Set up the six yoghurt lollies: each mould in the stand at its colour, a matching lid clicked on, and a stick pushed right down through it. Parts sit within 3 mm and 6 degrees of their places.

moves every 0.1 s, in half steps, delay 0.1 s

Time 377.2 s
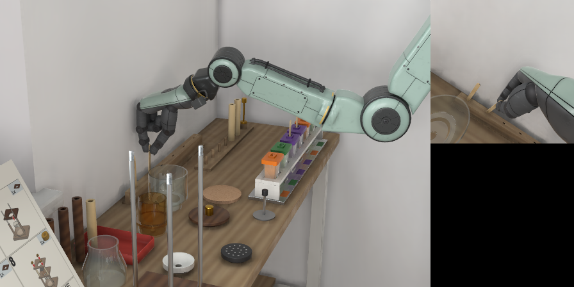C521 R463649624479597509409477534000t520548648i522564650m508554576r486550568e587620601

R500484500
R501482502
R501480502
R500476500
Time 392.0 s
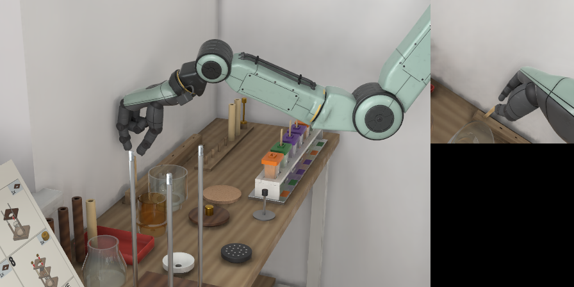C521 R457641606479597508408477533002t519541649i521572650m508553589r486548579e581617594

hold
R501502502
R501506502
R501508504
R501508504
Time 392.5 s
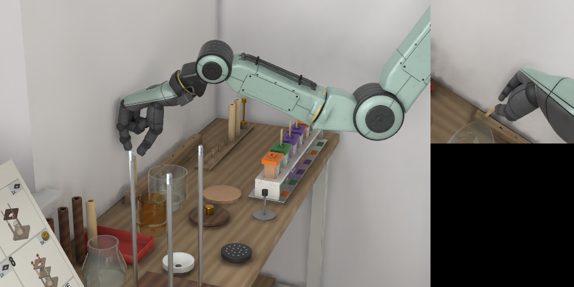C521 R457642606479597508408477533002t519541649i521572650m508553589r486548579e581617594

R501510504
R501510502
R501510502
R502510499
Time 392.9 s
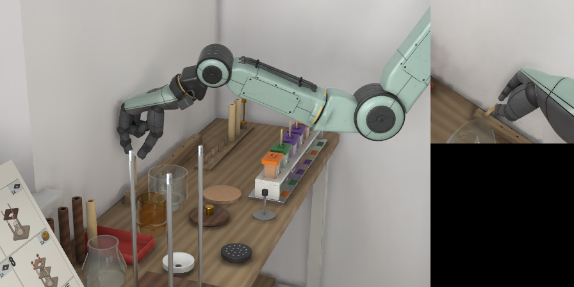C521 R457644607478597508408477533002t519541649i521572650m508553589r486548579e582617595

R502510499
R500510500
R500510500
R500510500
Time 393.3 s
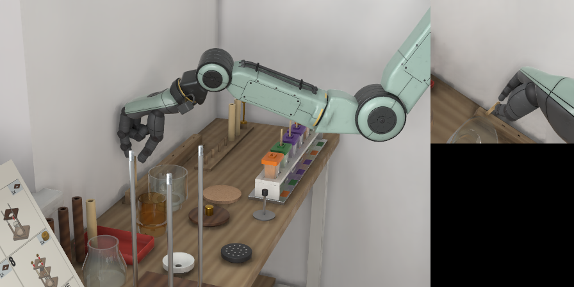C521 R457646607478597508408477533002t519541649i521572650m508553589r486548579e582618595

R500508500
R500508500
R501506502
hold
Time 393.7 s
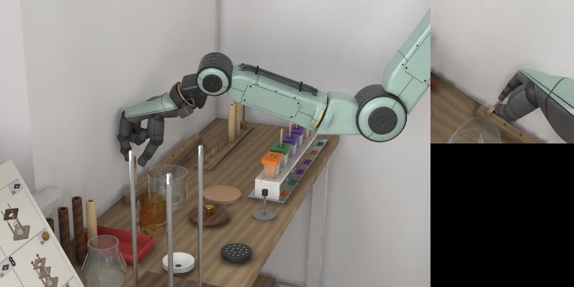C521 R457648607479597508408477533002t519541649i521572650m508553589r486548579e582618595

R502500499
hold
R500500500
Rt500503500i500497500
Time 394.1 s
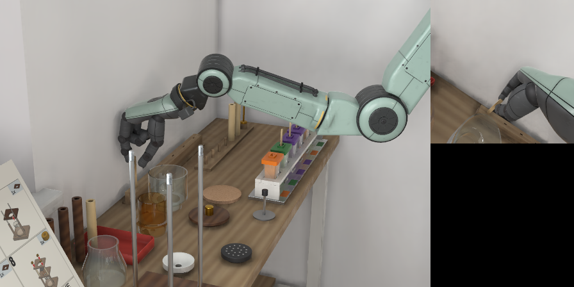C521 R457649607478597508408477533002t519541649i521572650m508553589r486548579e583618595

Rt500505500i500496500
Ri500496500
Rt500504500i501496500
Rt500504500i501496500
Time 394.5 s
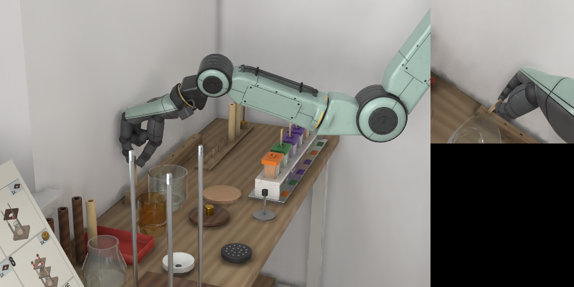C521 R457649607478597508408477533000t520546649i522567650m508553589r486548579e583618595

Rt500504500i501495500
Rt500501500i500498500
Rt501505498i501494498m500500499r500500499
Rt501511495i501489495m500500496r500500496
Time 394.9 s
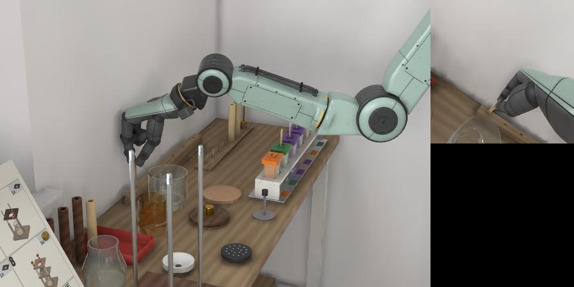C521 R457649607478597508408477533000t519547649i522565651m508553589r486548579e583618595

Rt501515494i502486494
Rm500500496r500500496
Rt502514495m500500496r500500497
Rm500500496r500500497
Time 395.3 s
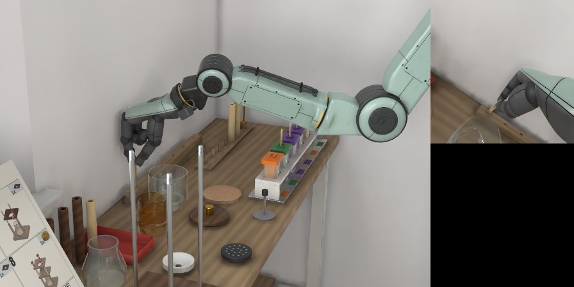C521 R457649607478597508408477533000t519549648i522564650m508553585r486548575e583618595

Rm500500496r500501497
Rm500500496r500501497
R500496500
R500494500m500500497r500501497
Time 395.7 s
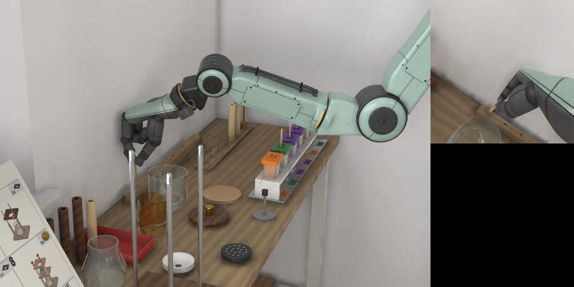C521 R457649607479597508408477533000t519549648i522564650m508553579r486549571e583618595

R500490500m500501497r500501497
R500486500
R500482500m500501498r500502498
R502478499
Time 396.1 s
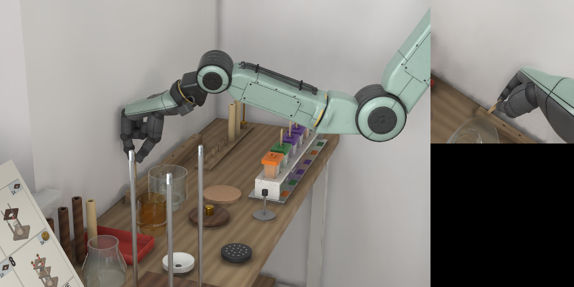C521 R457646607478597508408477533000t519549648i522564650m508554576r486551568e582617595

R502476499
R499474498
R502470499
R506466498
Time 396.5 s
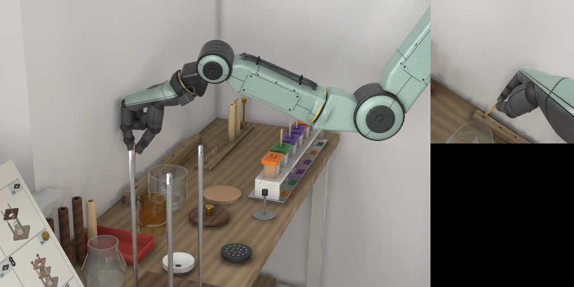C521 R457641607478597508408477533000t519549648i522564650m508554576r486552567e581617595

R512460497
R517450495
R524448495498502499500
R528450496497506497500
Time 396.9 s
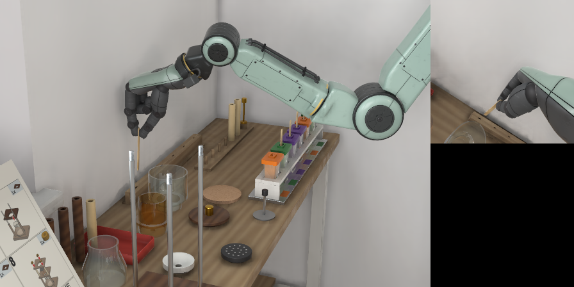C521 R460631606478597508409477533000t519549648i522564650m508554576r486552567e581617594

R535456498496510495500
R541464499494510495500
R548472501494508495500
R553476503494508495500
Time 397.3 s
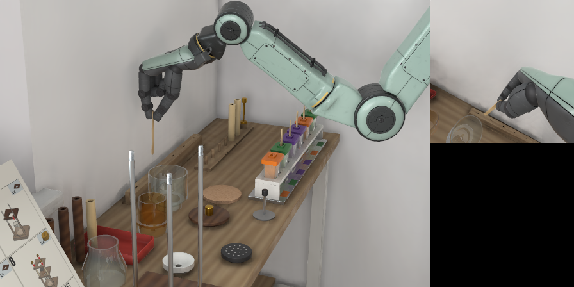C521 R470621606481598506411480540000t519549648i522564650m508554576r486552567e582618594

R558484506496506495500
R563490509
R567496510
R568500512
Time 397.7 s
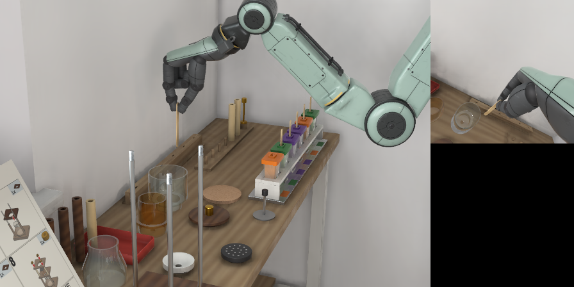C521 R484618608483598505411482543000t519549648i522564650m508554576r486552567e589621594

R568502514
R567502514
R567502514
R567502514
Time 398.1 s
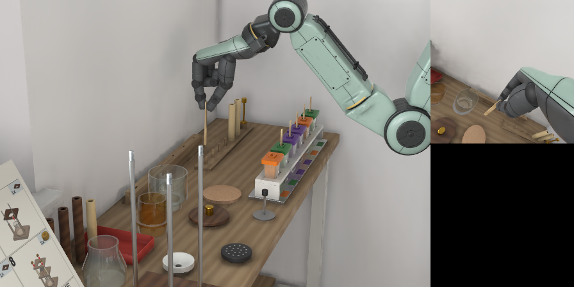C521 R499618611483598505411482543000t519549648i522564650m508554576r486552567e600626595

R567502514
R568504514
R567502514
R567502514
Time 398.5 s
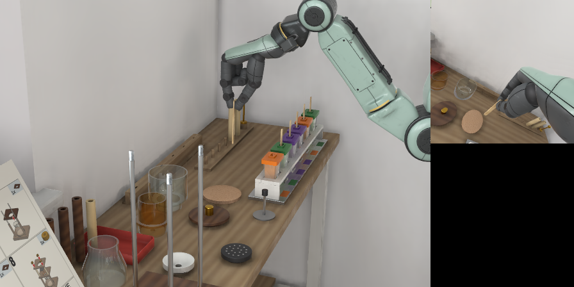C521 R514618614483598505411482543000t519549648i522564650m508554576r486552567e612629596

R566504512
R561506509
R554510505
R542514502
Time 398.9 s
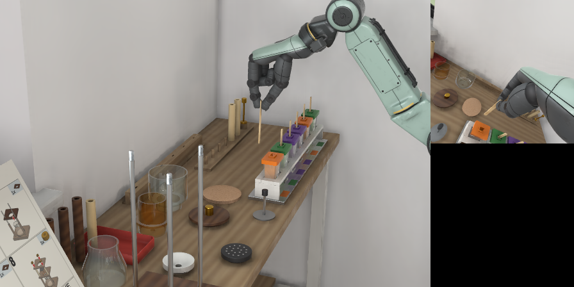C521 R528620616483598505411483543000t519549648i522564650m508554576r486552567e624631595

R529514500
R518514499
R510510499
R504504499
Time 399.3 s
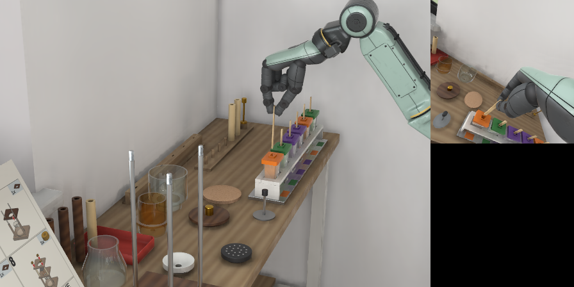C521 R532622616483598505411483543000t519549648i522564650m508554576r486552567e630631594

hold
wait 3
R498502501t503513496
R499506502502500499500
R499508502
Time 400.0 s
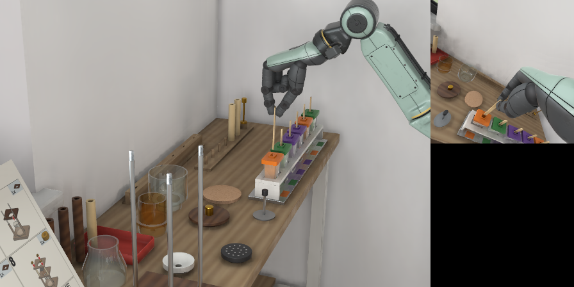C521 R532623616483599505411483543000t519549648i522564650m508554576r486552567e631632594

R501508502
R500510500
R500510500
R500510500
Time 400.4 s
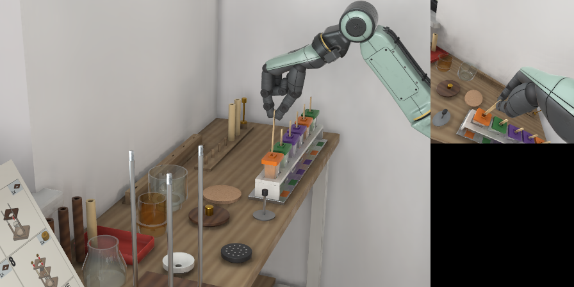C521 R532625616484599505411483543000t519549648i522564650m508554576r486552567e633632593

R500510500
R500510500
R500510500
R500510500
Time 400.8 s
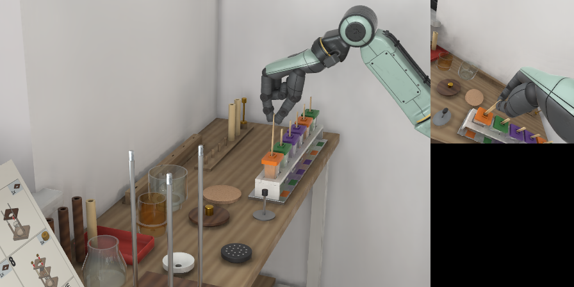C521 R532627616484599505411483543000t519549648i522564650m508554576r486552567e635632593

R500500500
hold
hold
hold
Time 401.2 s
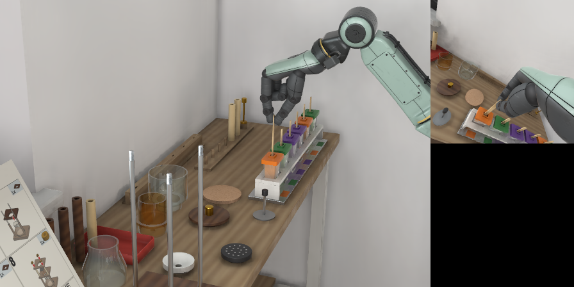C521 R532628616484599505411483543000t519549648i522564650m508554576r486552567e635632593

hold
hold
hold
hold
R501502502
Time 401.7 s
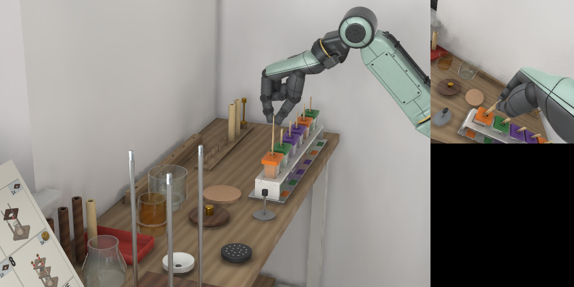C521 R532627616484599505411483543000t519549648i522564650m508554576r486552567e635632593

R503504503
R502508501
R500510500
R500510500
